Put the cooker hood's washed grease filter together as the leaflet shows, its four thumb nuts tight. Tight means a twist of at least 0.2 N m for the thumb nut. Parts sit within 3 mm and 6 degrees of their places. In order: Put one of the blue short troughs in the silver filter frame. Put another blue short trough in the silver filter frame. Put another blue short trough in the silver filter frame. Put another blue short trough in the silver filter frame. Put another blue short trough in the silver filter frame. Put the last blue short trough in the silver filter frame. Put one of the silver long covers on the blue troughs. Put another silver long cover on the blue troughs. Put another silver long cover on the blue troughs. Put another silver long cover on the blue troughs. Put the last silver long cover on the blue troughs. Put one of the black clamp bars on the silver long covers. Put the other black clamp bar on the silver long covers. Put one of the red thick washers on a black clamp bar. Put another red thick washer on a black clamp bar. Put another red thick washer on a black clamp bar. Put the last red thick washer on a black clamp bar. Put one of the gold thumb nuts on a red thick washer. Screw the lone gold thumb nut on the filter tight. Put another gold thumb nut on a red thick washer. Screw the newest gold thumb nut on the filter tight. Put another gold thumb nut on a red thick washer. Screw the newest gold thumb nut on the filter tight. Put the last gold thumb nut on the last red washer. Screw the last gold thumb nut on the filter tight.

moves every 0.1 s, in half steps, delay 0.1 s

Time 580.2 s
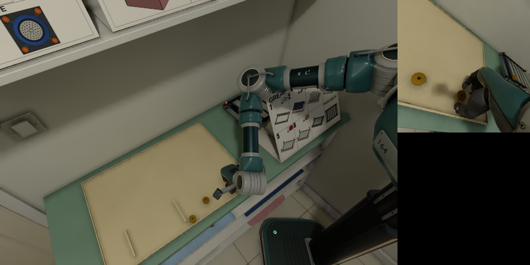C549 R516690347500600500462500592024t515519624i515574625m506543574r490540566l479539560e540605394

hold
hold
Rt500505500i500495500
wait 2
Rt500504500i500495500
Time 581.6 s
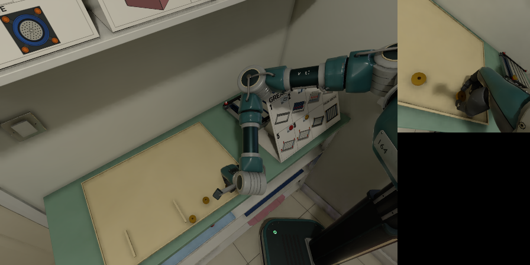C549 R516690347500600500462500592012t515527624i515564625m506543574r490540566l479539559e540605394

Rt501512497i501489497m500500497r500500497
Rm500500497r500500497l501501497
Rm500500497
Rm500500497r500500497
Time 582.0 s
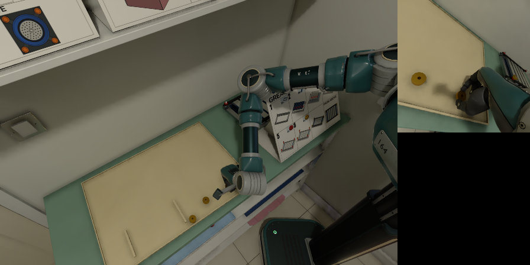C549 R516690347500600500462500592010t515528624i515564625m507543570r490540562l479539556e540605394

Rm500500497r500500497l500500498
hold
Rm500500497r500501497l500500498
hold
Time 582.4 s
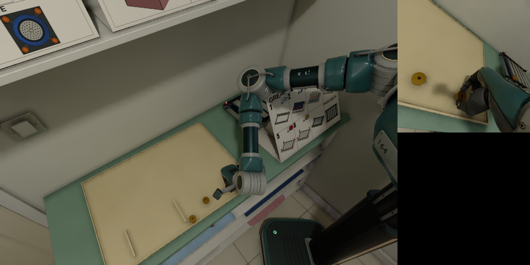C549 R516690347500600500462500592010t515528624i515564625m507544566r491540559l479540553e540605394

R502496498
R502492498m500501498r499501499l500501499
R502490498
R502486498
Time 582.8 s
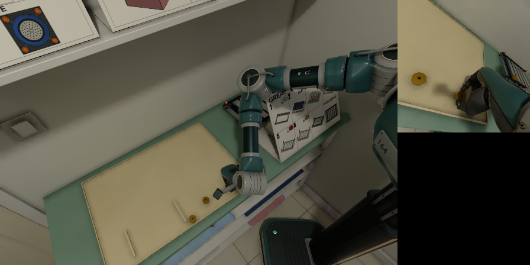C549 R516690347500600500461500592010t515528624i515564625m507544564r490541557l479540552e540605394

R500482500
R500480500
R502480498
R502484498
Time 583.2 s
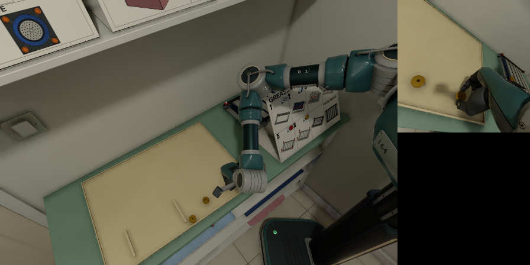C549 R516686347500600500461500592011t515528624i515564625m507545563r490542556l478541551e540603395

hold
hold
hold
R500482504
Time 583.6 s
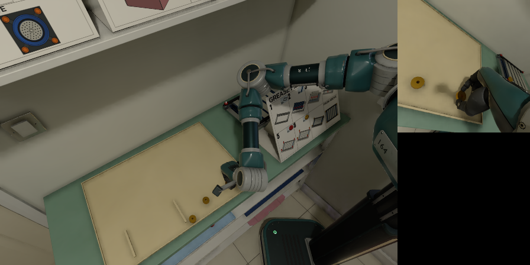C549 R516685347500600500462500592011t515528624i515564625m507545563r490542556l478541551e539602396

R498466514
R497458534
R497462554500502500500
R493472572
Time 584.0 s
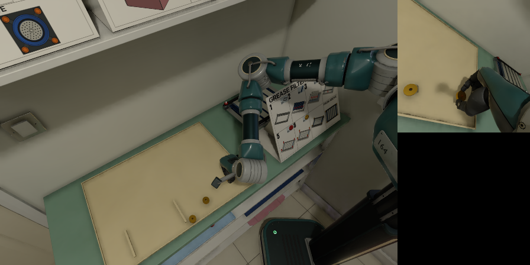C549 R515678352500600500462500592011t515528624i515564625m507545563r490542556l478541551e540598400

R492482582500502500500
R490488586500502500500
R488492586502504500500
R490494586
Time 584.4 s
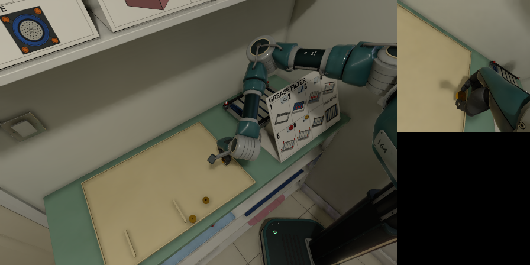C549 R513674370500600500463500593011t515528624i515564625m507545563r490542556l478541551e548591414

R492494588500502500500
R494492592500502500500
R494492592502504500500e551474545
R490492590e547476537
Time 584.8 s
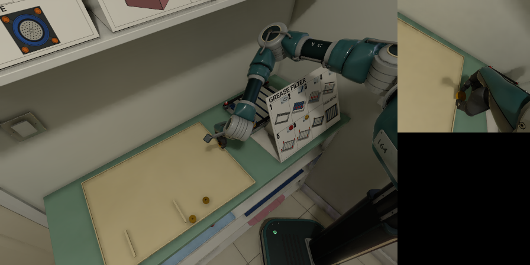C549 R511673390501600500465500594011t515528624i515564625m507545563r490542556l478541551e559586425

R488492588500504502500e547480533
R492492588
R496490586
R508492584502502500500
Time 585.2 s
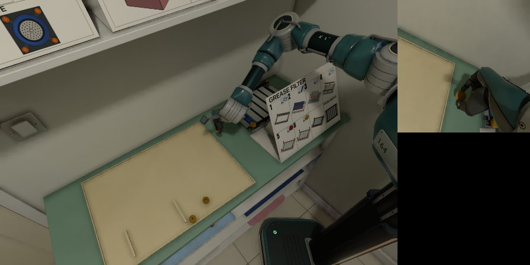C549 R508672409500600500467500594011t515528624i515564625m507545563r490542556l478541551e569582432

R520494584502504500500
R532498583
R540498583500504502500
R544498581
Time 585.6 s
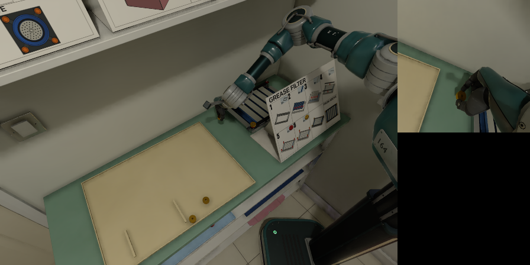C549 R513672428500600500469500595011t515528624i515564625m507545563r490542556l478541551e581580438

R545498577500502500500
R547498573500502500500
R553498571
R561500567
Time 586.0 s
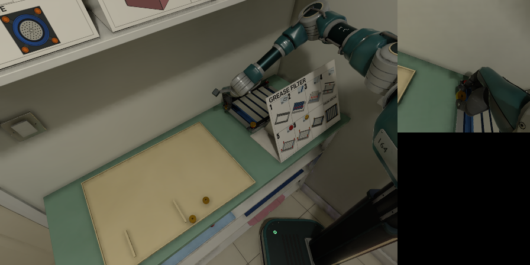C549 R522671444500600500471500596011t515528624i515564625m507545563r490542556l478541551e595578442

R567502565
R569502561502498500500
R571500559
R571500559500498500500e570494497
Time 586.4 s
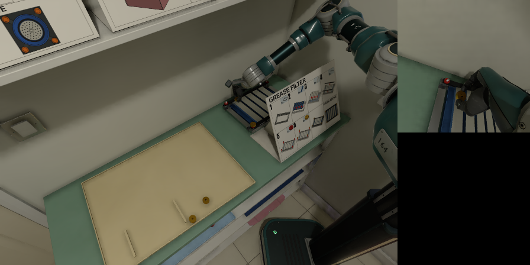C549 R537672459500600501470499595011t515528624i515564625m507545563r490542556l478541551e610576443

R571498561e568494495
R569498561
R567498559500498500500
R567498561e552492491
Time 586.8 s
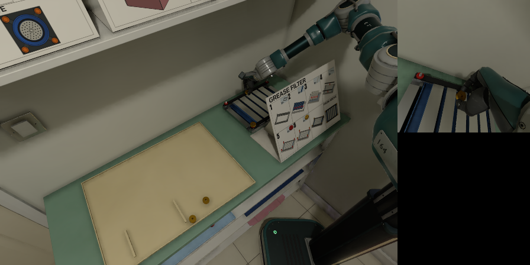C549 R551672472500600500469500595011t515528624i515564625m507545563r490542556l478541551e624574442

R567496563e546496491
R565498563
R565500565
R561500567
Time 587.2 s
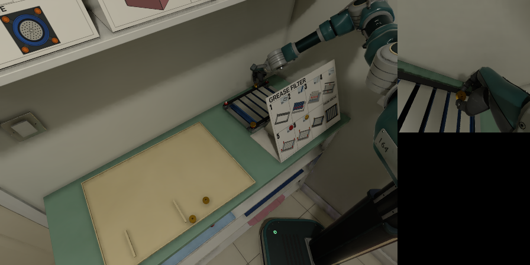C549 R565672485500600500469500595011t515528624i515564625m507545563r490542556l478541551e634572440

R557500567
R557502565
R557504561e494498502
R545502547
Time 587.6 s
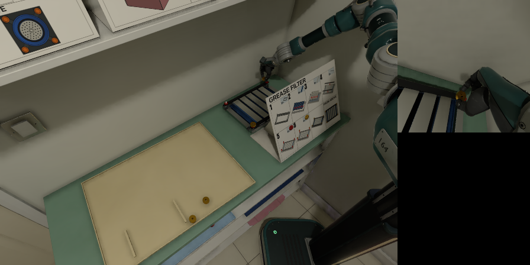C549 R578673500500600500469500595011t515528624i515564625m507545563r490542556l478541551e636569439

R529498529
R512498512502498500500
hold
hold
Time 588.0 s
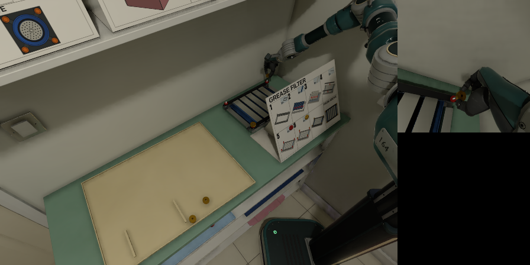C549 R583673506500600500468500595011t515528624i515564625m507545563r490542556l478541551e636569439

hold
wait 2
R500500496
R500500494
hold
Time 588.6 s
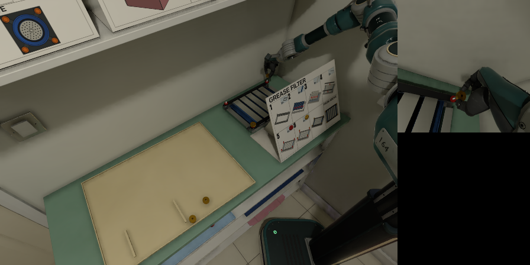C549 R583673506500600501468499595011t515528624i515564625m507545563r490542556l478541551e636569439

hold
hold
R500504498
R498508498
R498512498t502511497r500501499l500501500
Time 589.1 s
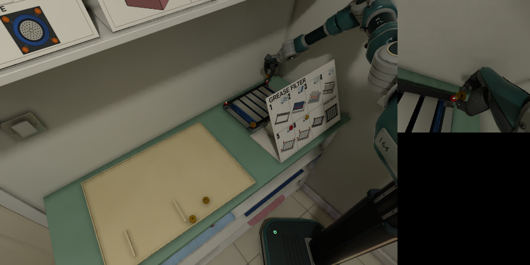C549 R583674506500600501468499595011t515528624i515564625m507545563r490542556l478541551e636569439

R500514496
R500512496
R500508496
R502506496
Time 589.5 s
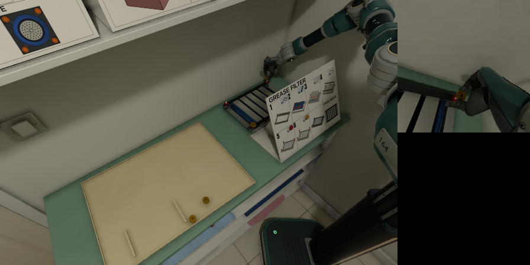C549 R583677506500600501468499595011t516528624i515564625m507545563r490543556l478542551e634570440

R502504498
hold
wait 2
R500498494
R498500492
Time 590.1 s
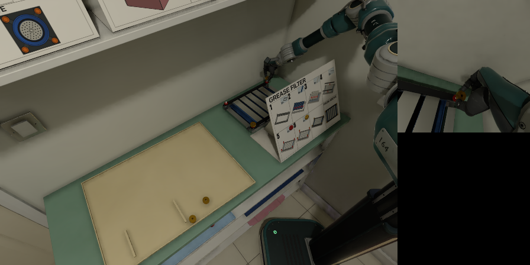C549 R583678506500600501468499595011t516528624i515564625m507545563r490543556l478542551e633571440

hold
R500502496
R500502496
R500502496
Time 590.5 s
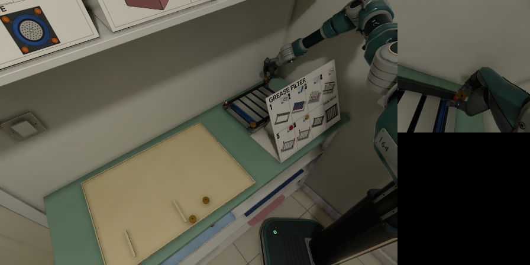C549 R583678506500600501468499595011t516528624i515564625m507545563r490543556l478542551e633571440

R500502496
R500504496
hold
R500502498
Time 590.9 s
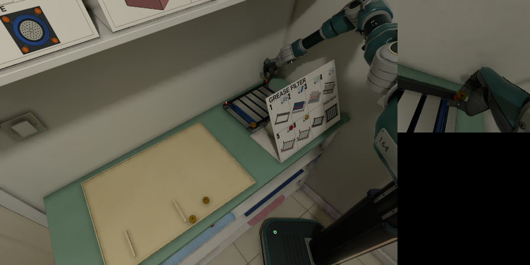C549 R583679506500600501468499595011t516528624i515564625m507545563r490543556l478542551e632572440

R500502498
R500502496
R500504496
R500504496
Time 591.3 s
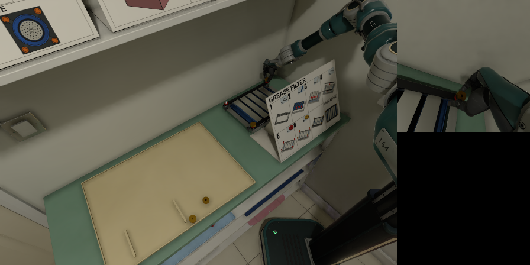C549 R583680506500600501468499595011t516528624i515564625m507545563r490543556l478542551e632572440

R500504496
R500498496
hold
hold
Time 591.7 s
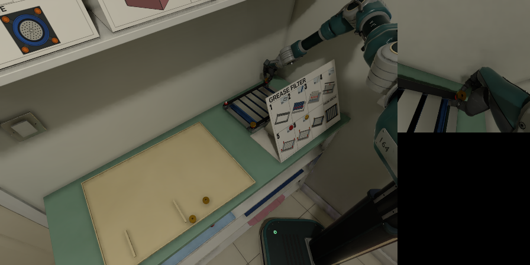C549 R583680506500600501468499595010t516529624i515564625m507545563r490543556l478542551e632572440

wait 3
Rt500509498i501491498m500500501r500500501
Rt500499500i500501500m500500502l500500501
Rt500495500i501505500m500500503r500499502l500499502
Rt496496500i505504500r500499502
Rt490499500i510500500m500500502r500499502l501499502
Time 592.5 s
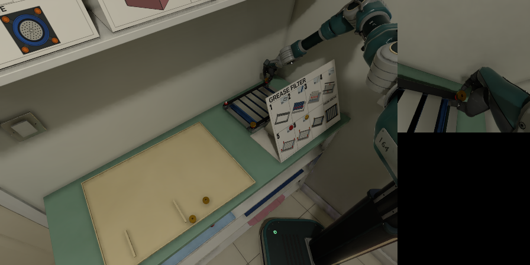C549 R583680506500600501468499595015t515526624i516567625m507544565r490542557l478541552e632572440

Rt485505500i513495500m500500502r500500502l501500502
Rt487507500i512493500
Rt494509500i505492500m500500502r500500501
Rt503510499i498491498r500500501l500500501
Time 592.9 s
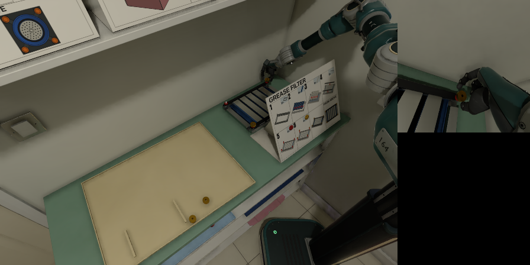C549 R583680506500600501468499595009t500530624i531563626m507544567r490542560l479541554e632572440

Rt509512499i494488497
Rt511509499i495492497r500500501
Ri495493498m500500501
Rt510508499l500500501
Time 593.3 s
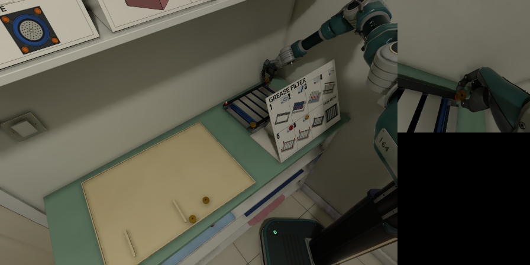C549 R583680506500600501468499595003t502533624i528557625m507544568r490542561l478541555e632572440

Rt511508498i495494497
Rt511508498i494493497
Rt512509497i493493496
Rt512510497i494492497
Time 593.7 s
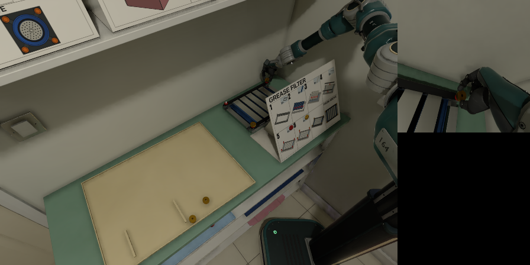C549 R583680506500600501468499595007t506530624i524561626m507544569r490542561l478541556e632572440

Rt511511497i495491497r500500501
Rt509512496
Rt504501499i497501500
Rt502498500i498503500
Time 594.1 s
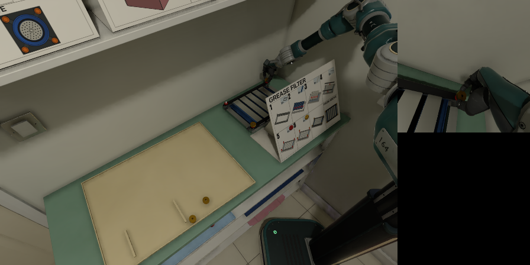C549 R583680506500600501468499595011t515528624i517563626m507544569r490541562l478541556e632572440

Rt501496500i499505500
Rt498497500i502504500
Rt492499500i508501500
Rt486503500i512497500
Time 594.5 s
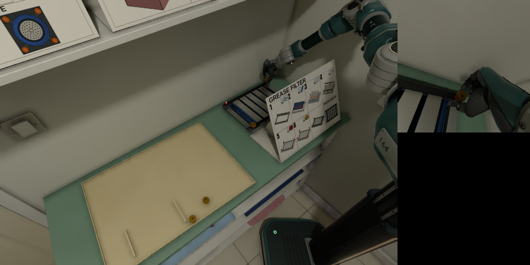C549 R583680506500600501468499595017t515525624i517568626m507544569r490541562l478541556e632572440

Rt485507500i513493500
Rt491508499i508493499
Rt500510499i501491498
Rt507511499i495489497
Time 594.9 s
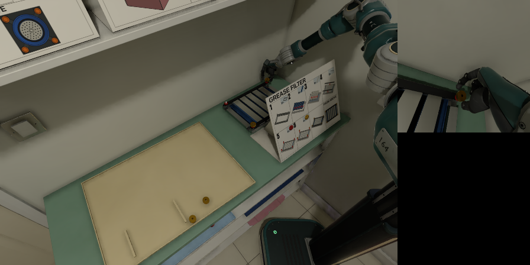C549 R583680506500600501468499595007t499531624i531561625m507544569r490541562l478541556e632572440

Rt509512499i493489497
Rt510508499i495493498
Rt510508499
Rt511508499i496494498
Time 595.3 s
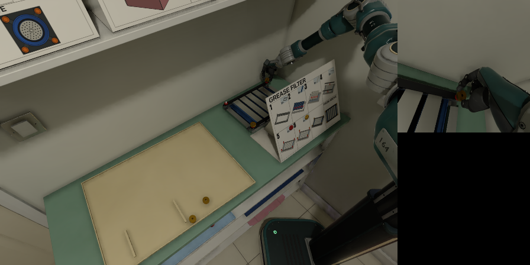C549 R583680506500600501468499595003t502532624i527557625m507544569r490541562l478541556e632572440

Rt511509498i494494497
Rt512509497i494494497
Rt512510497i494493497
Rt511511497i494492497
